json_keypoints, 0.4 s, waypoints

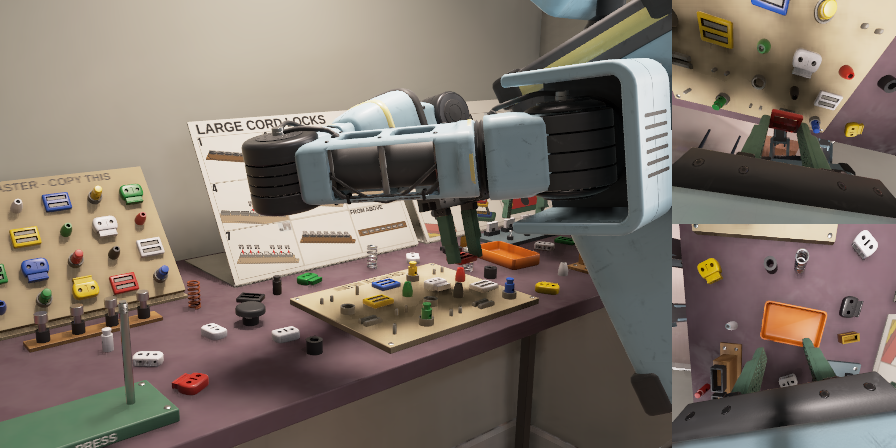R 341 -202 87, -2 20 -98, 99 11 0, 51. L 292 88 87, -28 4 -96, -17 -99 0, 39. Base. Camera -251 1017 397, 63 -73 -24, -76 -65 0
{"right": {"points": [342.8, -225.3, 205.0, 305.3, -205.5, 87.3, 375.7, -198.0, 87.4]}, "left": {"points": [325.8, 83.0, 202.2, 286.9, 59.2, 87.4, 296.7, 117.3, 87.1]}, "base": [0.0, 0.0, 0.000]}

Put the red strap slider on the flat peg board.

{"right": {"points": [363.0, -317.4, 205.1, 326.3, -301.2, 86.6, 397.0, -297.3, 86.4]}, "left": {"points": [284.2, 81.8, 172.4, 244.5, 64.1, 57.8, 254.8, 112.8, 57.5]}, "base": [-0.5, -0.2, 0.000]}
